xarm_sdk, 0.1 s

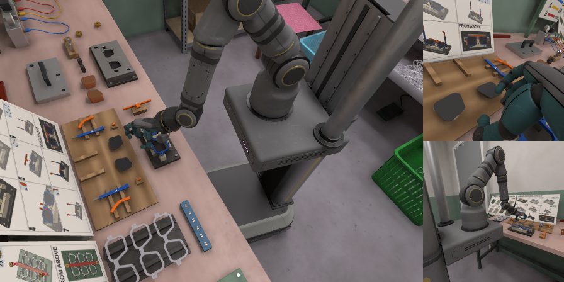R 485 0 871, 43 20 -88, 62 -77 13, 23, tips 13 14 92, 13 64 92, 5 36 62. Base. Camera 461 498 1580, -23 -52 -82, -95 29 9
arm.set_servo_cartesian([484.8, -0.4, 871.0, 171.8, -26.9, 42.4])
arm.set_gripper_position(245)
arm.move_thumb(13.3, 14.3, 92.4)
arm.move_index(13.3, 63.9, 92.3)
arm.move_middle(5.5, 36.4, 61.8)
base.move(0.0, 0.0, 0.0)

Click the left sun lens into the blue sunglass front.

arm.set_servo_cartesian([490.7, 2.8, 871.4, 170.7, -22.2, 54.4])
arm.set_gripper_position(290)
arm.move_thumb(13.2, 11.0, 90.6)
arm.move_index(13.4, 67.2, 91.2)
arm.move_middle(5.5, 36.5, 62.3)
base.move(0.1, 0.2, 0.0)
